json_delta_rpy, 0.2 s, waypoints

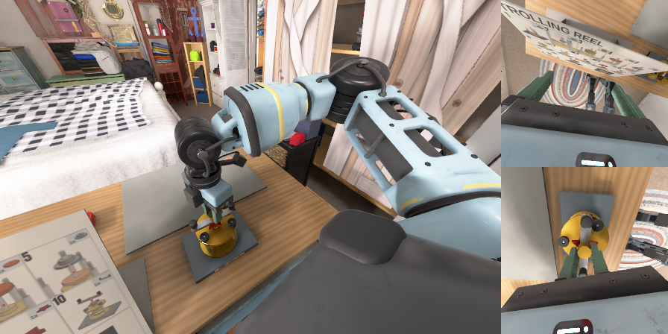R 440 -134 141, 1 1 -100, -98 -19 -1, 25. L 437 283 338, 0 0 -100, 0 -100 0, 110. Base. Head -38 39. Camera 184 -53 496, 61 -48 -63, -62 -79 0

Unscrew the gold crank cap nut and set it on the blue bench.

{"right": {"rotation": {"roll": 0.0, "pitch": 0.0, "yaw": 12.5}, "grip": 0.16}, "left": {"position": {"x": -0.3, "y": 0.0, "z": 0.2}}, "base": {"forward": -0.2, "left": -0.1, "turn_left": 0.0}}
